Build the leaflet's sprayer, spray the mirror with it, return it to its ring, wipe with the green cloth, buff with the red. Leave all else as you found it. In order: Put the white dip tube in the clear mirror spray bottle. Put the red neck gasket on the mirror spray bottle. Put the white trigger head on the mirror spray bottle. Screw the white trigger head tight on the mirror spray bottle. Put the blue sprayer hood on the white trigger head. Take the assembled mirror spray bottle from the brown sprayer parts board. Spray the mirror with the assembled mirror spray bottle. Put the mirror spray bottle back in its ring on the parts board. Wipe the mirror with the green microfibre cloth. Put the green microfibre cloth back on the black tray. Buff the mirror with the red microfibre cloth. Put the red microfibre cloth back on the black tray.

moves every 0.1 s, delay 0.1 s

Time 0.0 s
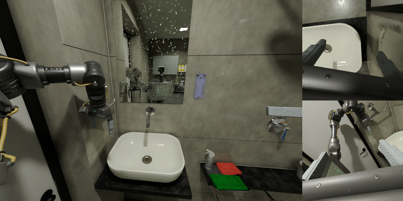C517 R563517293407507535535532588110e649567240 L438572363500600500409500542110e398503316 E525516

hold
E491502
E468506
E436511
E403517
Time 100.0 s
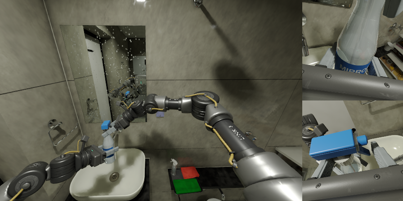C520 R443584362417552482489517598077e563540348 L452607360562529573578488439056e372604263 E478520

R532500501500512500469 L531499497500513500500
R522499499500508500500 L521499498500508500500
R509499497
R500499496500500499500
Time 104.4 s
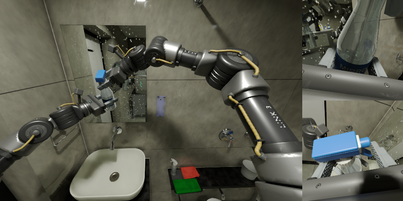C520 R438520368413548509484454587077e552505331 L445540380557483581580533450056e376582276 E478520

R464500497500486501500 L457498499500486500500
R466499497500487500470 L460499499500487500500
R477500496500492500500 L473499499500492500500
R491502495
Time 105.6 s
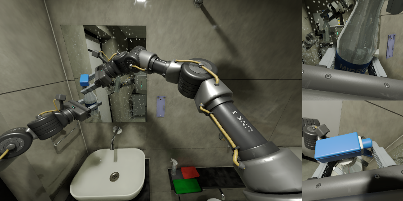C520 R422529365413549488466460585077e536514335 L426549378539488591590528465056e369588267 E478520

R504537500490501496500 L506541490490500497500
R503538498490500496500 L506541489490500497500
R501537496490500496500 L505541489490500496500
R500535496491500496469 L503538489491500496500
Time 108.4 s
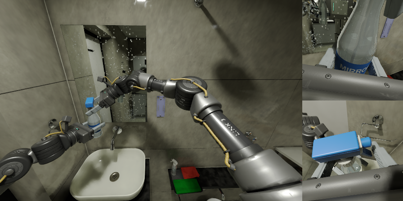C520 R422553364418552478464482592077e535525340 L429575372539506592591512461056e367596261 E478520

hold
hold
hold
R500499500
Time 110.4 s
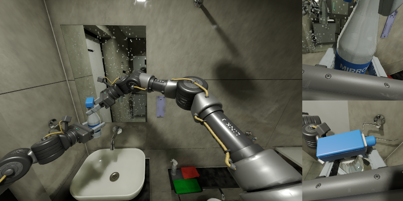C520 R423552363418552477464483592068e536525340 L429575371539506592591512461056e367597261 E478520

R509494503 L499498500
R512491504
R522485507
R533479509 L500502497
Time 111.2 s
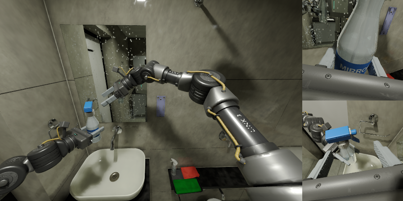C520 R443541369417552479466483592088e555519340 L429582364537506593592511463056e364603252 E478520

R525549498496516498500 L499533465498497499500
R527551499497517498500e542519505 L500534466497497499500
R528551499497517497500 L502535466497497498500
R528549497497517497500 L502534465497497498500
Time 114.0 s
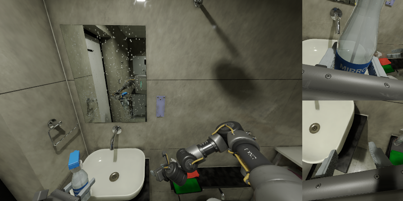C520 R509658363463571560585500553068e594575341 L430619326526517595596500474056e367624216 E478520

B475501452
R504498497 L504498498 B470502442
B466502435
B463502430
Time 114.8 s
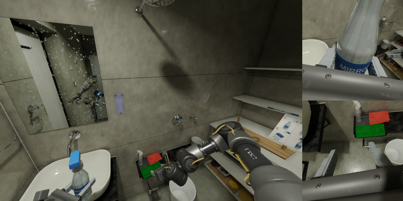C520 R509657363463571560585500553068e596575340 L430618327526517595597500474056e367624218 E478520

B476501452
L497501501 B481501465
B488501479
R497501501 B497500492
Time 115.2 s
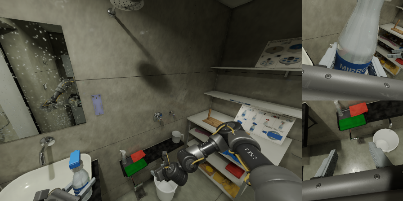C520 R509657363463571560585500553068e592575343 L429618327526517595597500474056e366624217 E478520

R497501501 L498501500 B503500495
B507500489
L499500502 B511500481
B516500474
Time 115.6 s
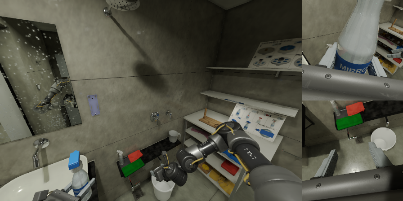C520 R509657363463571560585500553068e593575344 L429619327526517595597500474056e366624218 E478520

R502500501 L502499501 B520500467
B523500460
B527499454
R501500500 B531499448
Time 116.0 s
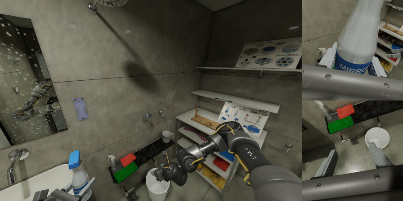C520 R509657363463571560585500553068e593575344 L429618327526517595597500474056e366624220 E478520

L501500501 B535498442
R501501501 B537498438
B540498433
B542497431
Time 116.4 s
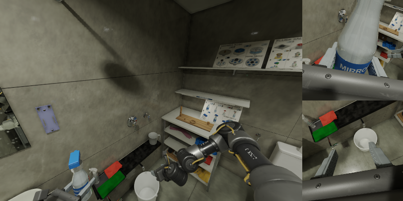C520 R509657363463571560585500553068e594575344 L429618327526517595597500474056e366624222 E478520

B546497424
B547497423
L502500501 B549496419
R502501501 B549496418
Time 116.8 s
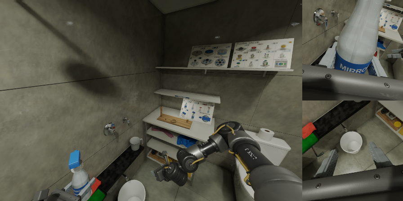C520 R509657363463571560585500553068e595575343 L430618327526517595597500474056e366624223 E478520

B551496417
B551496417
B551496417
B552496416
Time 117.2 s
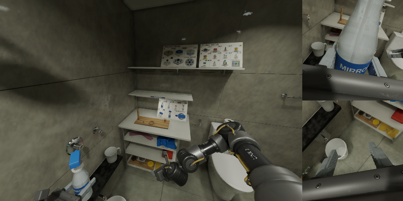C520 R509657363463571560585500553068e596575343 L430619327526517595597500474056e366624224 E478520

B551496418
B550496419
B548496422
B546496426
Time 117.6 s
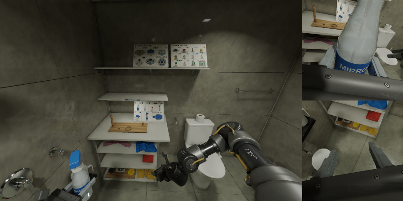C520 R510657363463571560585500553068e596575343 L430619327526517595596500474056e366624223 E478520

B544496429
B542496433
R500499499 L500499499 B539497438
B536497443
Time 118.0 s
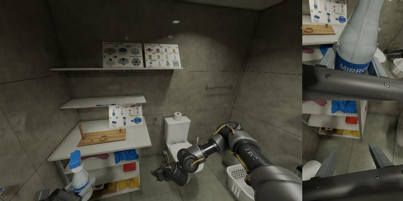C520 R509657363463571560585500553068e594575343 L430619327526517595597500474056e366624221 E478520

B533497447
R500499499 B530498453
B527498460
L500499498 B523498464
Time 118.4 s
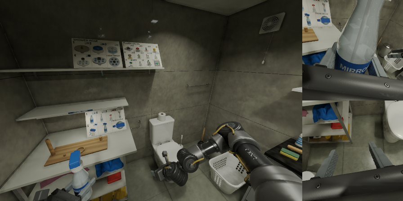C520 R509657363463571560585500553068e593575343 L429618327526517595597500474056e366624220 E478520

B518498471
R500499499 B514499477
B510499485
R499499498 L499499497 B506499490
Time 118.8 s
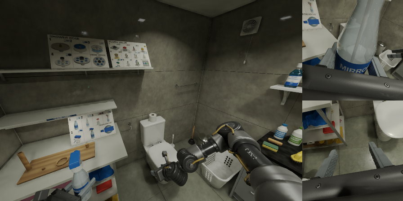C520 R509657363463571560585500553068e592575343 L430619327526517595597500474056e366624217 E478520

B504499495
B509499497
B522499497
B536499500
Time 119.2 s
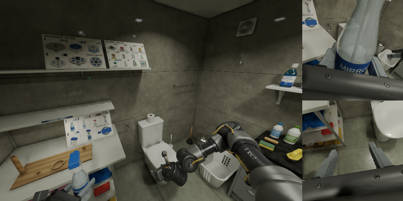C520 R509657364463571560585500553068e591576347 L429618327526517595597500474056e365624220 E478520

B547499505
B555500506
B560500506
B561500504
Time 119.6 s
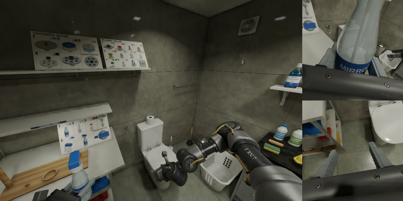C520 R509657363463571560585500553068e590575346 L429619327526517595597500474056e365624219 E478520

B558501503
B552501504
B541501503
B528501502
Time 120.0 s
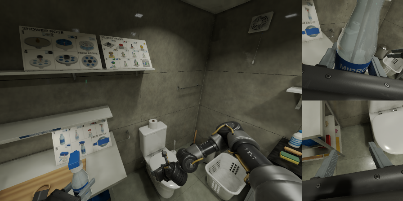C520 R509658363463571560585500553068e591575344 L429619326526518595597500474056e366624216 E478520

B515501503
hold
hold
hold
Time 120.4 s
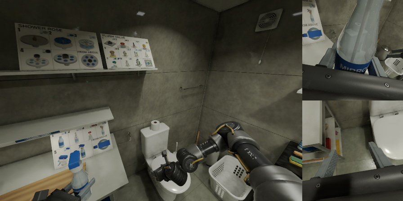C520 R509657363463571560585500553068e592575344 L429619327526517595596500474056e366624216 E478520

hold
hold
hold
hold
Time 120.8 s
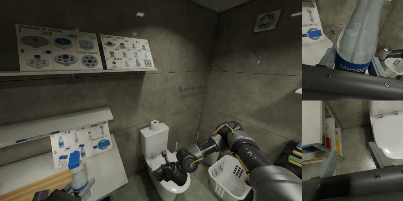C520 R509657363463571560585500553068e592575343 L429619327526517595597500474056e366624215 E478520

hold
hold
hold
B500500500 E503500
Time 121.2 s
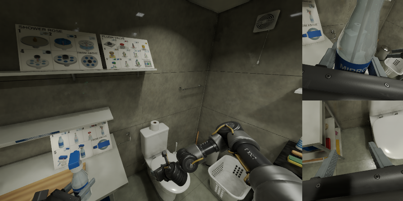C520 R509657363463571560585500553068e591576344 L429618327526517595597500474056e366624216 E478520

E520507
E550519
E585533
E612544
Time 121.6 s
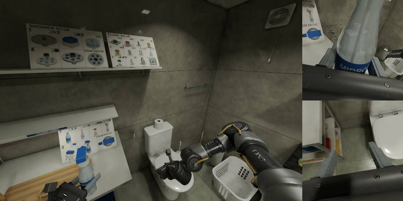C523 R525656361470571564591500542068e605574332 L442617335537517591593500462056e366623232 E485523

E625549
E620547
E598539
E564526
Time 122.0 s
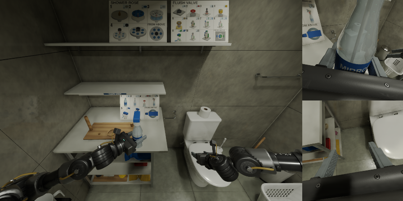C534 R588652333506571570600500492068e643570268 L502613350577517561562500422056e385619298 E514534

hold
hold
hold
hold
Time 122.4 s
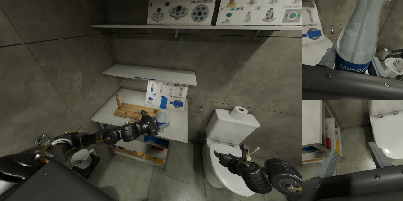C538 R603650318517571568597500476068e647569245 L522612349586517548549500413056e398617317 E524538

hold
hold
L489508518500496500500
L477517537500492500500
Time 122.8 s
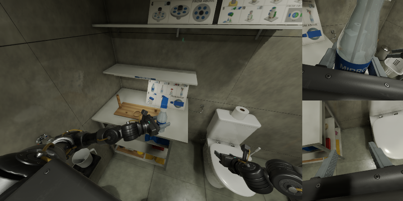C538 R603650317517571568597500476068e647569244 L522612349586517548549500413056e397617316 E524538

L471521546500490500500
L471521546500490500500
L472520546500489500500
L472520544500489500500
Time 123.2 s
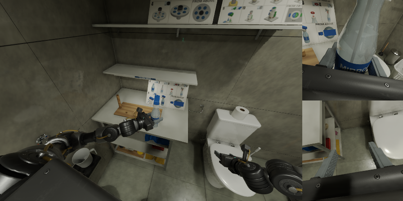C538 R604650317517571568597500476068e647569244 L510621369578517560561500420056e392615314 E524538

L472520544500490500500
L472520544500490501500
L471520545500489501500
L472520544500490500500
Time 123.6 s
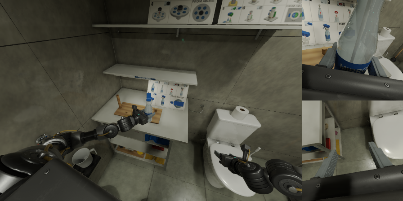C538 R603650317517571568597500476068e647569244 L498629388568517571572500431056e392615314 E524538

L473520544500490500500
L472520544500489500500
L472520545500489500500
L472520544500490500500
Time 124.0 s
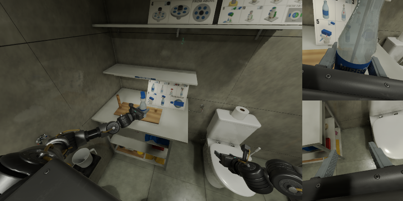C538 R603650317517571568597500476068e647569244 L486638407557517580581500442056e396617315 E524538

L471520544500490500500
L472520544500490500500
L472520544499489501500
L474519540499490501500
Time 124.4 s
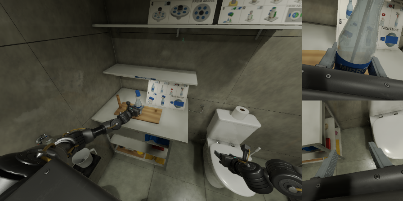C538 R604650317517571568597500476068e647569244 L474647427545517588589500454056e405619320 E524538

L484520525500494500500
L494521509
L500522500500499500500
L501520498
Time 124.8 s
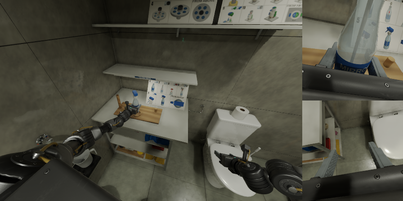C538 R603650317517571568597500476068e647569244 L468656436539517591592500461056e413621321 E524538

L501515499
L500510500
L500507500
L501506499
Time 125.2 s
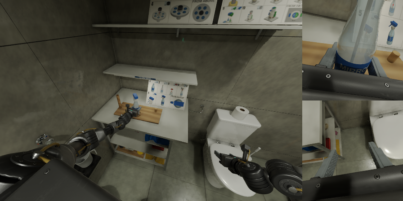C538 R603650317517571568597500476068e647569244 L468663436538517591592500461056e417623321 E524538

L500504499
hold
hold
hold
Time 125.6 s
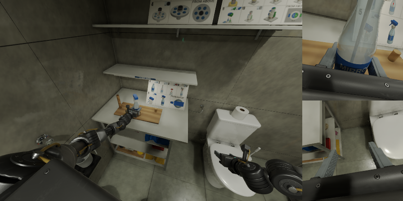C538 R603650317517571568597500476068e647569245 L468663436538517591592500461056e418623322 E524538

L500503500499500500526
hold
hold
hold
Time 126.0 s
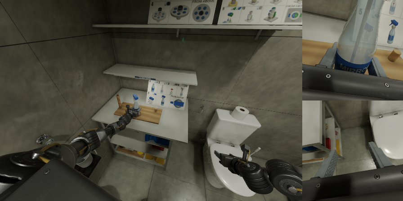C538 R603650317517571568597500476068e647569245 L468664436538517591592500461067e418623322 E524538

hold
hold
L495496489
L488492472
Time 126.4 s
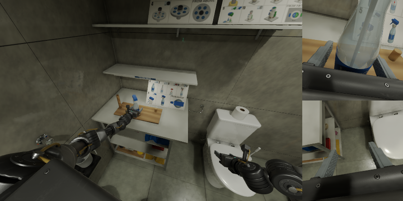C538 R603650317517571568597500476068e647569244 L468664435538517591592500461082e416623320 E524538

L482489458
L480487453
L486494453499501500462
L497508452497501500500
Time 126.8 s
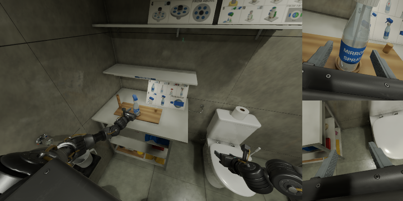C538 R604650317517571568597500476068e648569245 L461660418538518591592500461082e396622309 E524538

L506520452495502501500
L508524451494502501500
L507524451494503501500
L507525450494504502500
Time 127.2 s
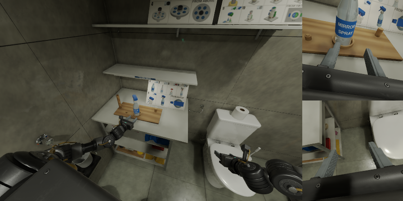C538 R603650317517571568597500476068e647569244 L463667397540526588591498459044e389624299 E524538

L506526451494504503500
L507527452493505503500
L509529452493505503500
L508529453493506504500
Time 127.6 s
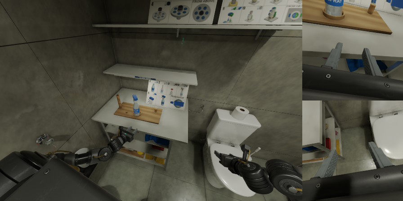C538 R603650317517571568597500476068e647569245 L466679377544536582588497453044e386625291 E524538

L508530453492507505500
L508531454492507505500
L508532455492507505500
L508533454492507506500
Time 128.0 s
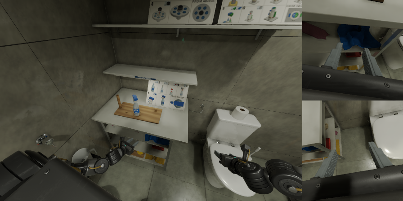C538 R603650317517571568597500476068e647569245 L469692357549548573584498446044e385627285 E524538

L507533455492507507500
L507534455491507508500
L507533455491506508500
L507533454491506508500
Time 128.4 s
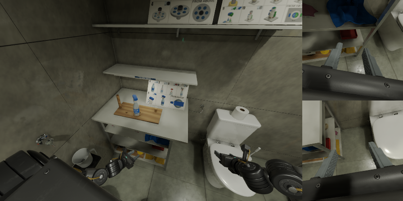C538 R603650317517571568597500476068e647569245 L472706338550561561578499437044e387630280 E524538

L505533454491505508500
L505532455491504508500
L505531454491503508500
L504530454492503508500
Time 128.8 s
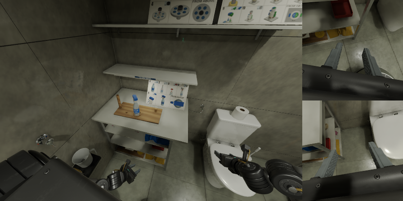C538 R603650317517571568597500476068e647569245 L474720318546574550574500432044e391634274 E524538

L504530452492502508500
L504529452492501508500
L503521463494501506500
L501510482
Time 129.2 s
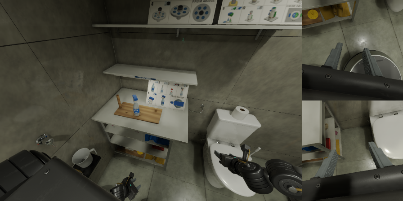C538 R603650317517571568597500476068e647569245 L476732298538584539572500431044e397638266 E524538

hold
hold
hold
hold
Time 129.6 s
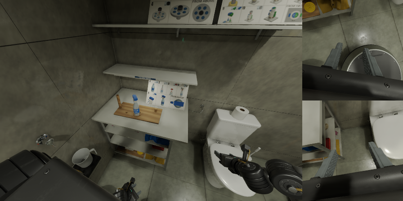C538 R603650317517571568597500476068e647569244 L476734296537585538572500430044e397639266 E524538

hold
hold
hold
B497500503
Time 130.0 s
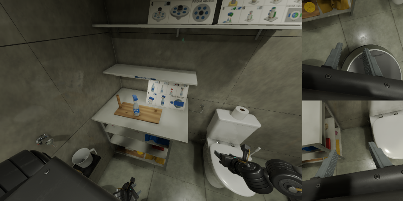C538 R603650317517571568597500476068e647569245 L476734296537585538572500430044e397639266 E524538

B488500512
B476499524
L498499498500499500500 B464499537
R496497497 B454498546
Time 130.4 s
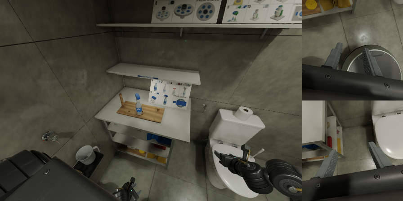C538 R603651317517571568597500476068e645568243 L475734295537585538572500430044e394638261 E524538

B445497555
B439497560
R500499499 B437497561
L500499499 B438496562
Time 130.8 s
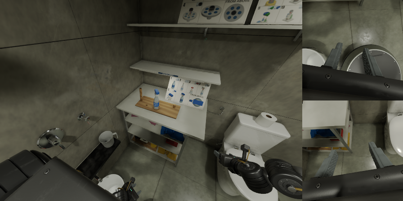C538 R603651317517571568597500476068e645569245 L476734295537585538572500431044e395639260 E524538

B441497560
R501501501 B446497552
B454498545
B465499534
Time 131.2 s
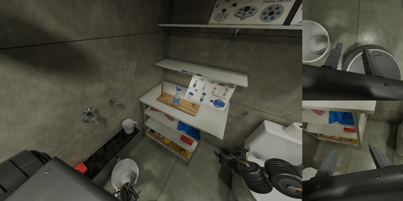C538 R603650318517571568597500476068e646569246 L476734296537585538572500431044e396639263 E524538

L502500502 B476499522
R503502501 B488499511
L502501502 B495500504
B493500504
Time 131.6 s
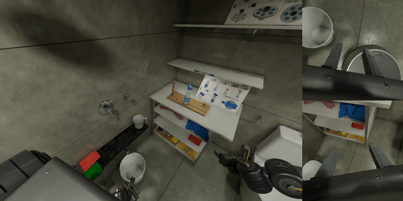C538 R604650318517571568597499476068e648569245 L476734296537585539572500431044e398639267 E524538

B487499508
B480499512
B473499514
B467499515
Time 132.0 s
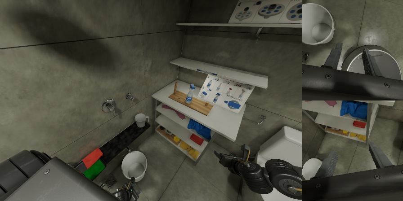C538 R603651317517571568597500476068e646569243 L476734296536585538572500431044e396639263 E524538

B461499519
B456499523
B451499526
B446498529
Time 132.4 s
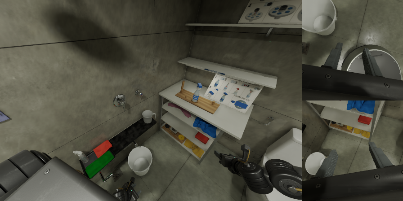C538 R603651317517571568597500476068e645569243 L476734295536585538572500431044e395639262 E524538

R498498499 B442498532
B438498533
B435498534
B432498536
